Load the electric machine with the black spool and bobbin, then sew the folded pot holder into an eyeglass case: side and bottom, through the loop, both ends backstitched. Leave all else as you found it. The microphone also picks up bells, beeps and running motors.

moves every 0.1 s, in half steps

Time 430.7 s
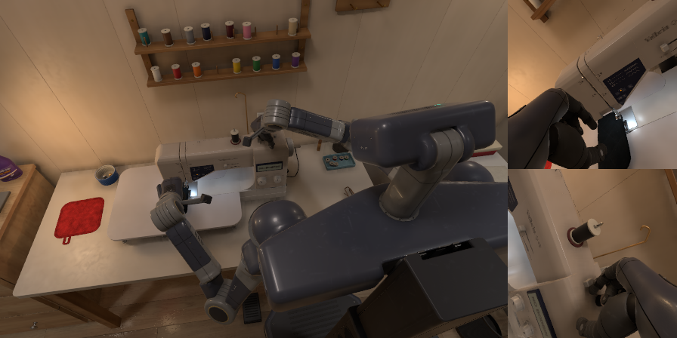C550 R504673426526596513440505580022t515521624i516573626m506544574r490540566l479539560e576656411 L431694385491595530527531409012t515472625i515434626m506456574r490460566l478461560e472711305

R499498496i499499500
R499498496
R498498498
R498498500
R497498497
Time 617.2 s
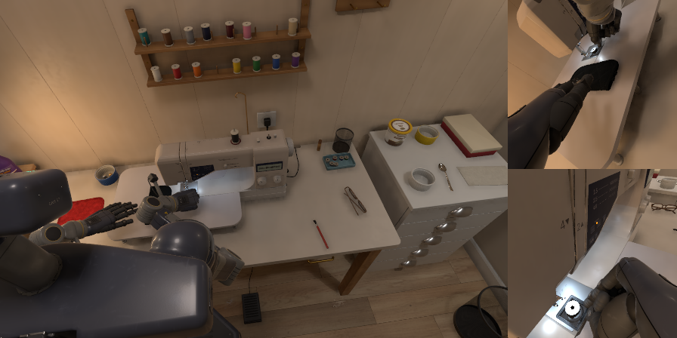C550 R426729409482582555595500531000t521544580i517551625m506544574r490540566l478538560e470717333 L368727369505599515440515422030t556396574i527356597m504347601r482355598l460377585e366719281

R496506500
R496506500i500499500
R494504499i500498499
Ri500497499
R494506499
R492504499i500496499
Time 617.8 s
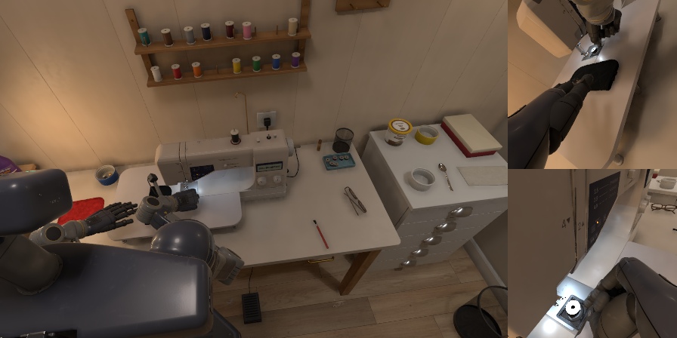C550 R426729409483582555595499531000t521544580i517550625m506544574r490540566l478538560e469717333 L368727370505599515440515422030t556396574i527356597m504347601r482355598l460377585e366719281

Ri500497499
Ri500495499
R494506499i501494498
R494506499i501493498
R492504499
R490504499i501494498
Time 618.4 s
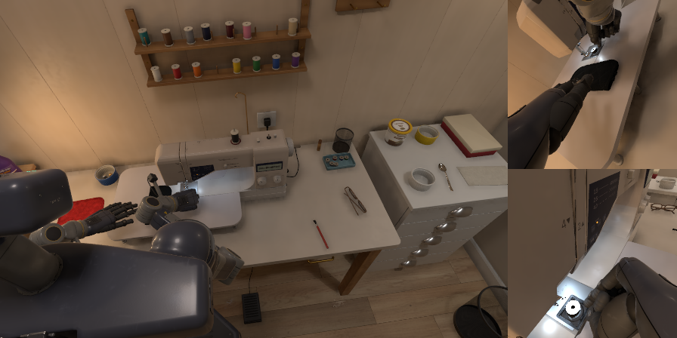C550 R426729409483582555595499531000t521544580i517551625m506544574r490540566l478538560e469717334 L368727370505599515440515422030t556396574i527356597m504347601r482355598l460377585e366719281

R488506499i501492497
R488506499i501491497
Ri501491497
hold
Ri502488496
hold
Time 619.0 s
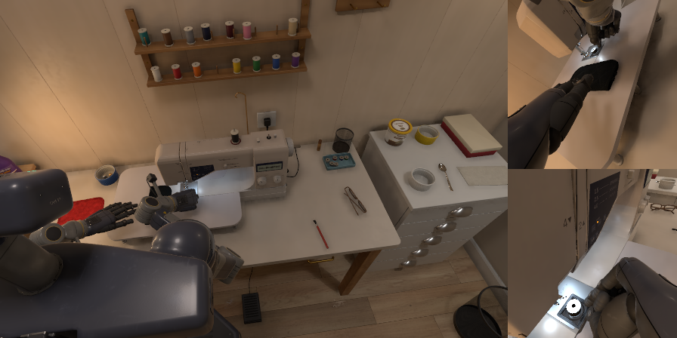C550 R425729408483582555595499531000t521544580i516552626m506544574r490540566l478538560e469717334 L368727370505599515440515422030t556396574i527356597m504347601r482355598l460377585e366719281

R498500498500500500500i502488496
R494502499500498500500i502487495
R488502499500496502500i502487495
R486502496
hold
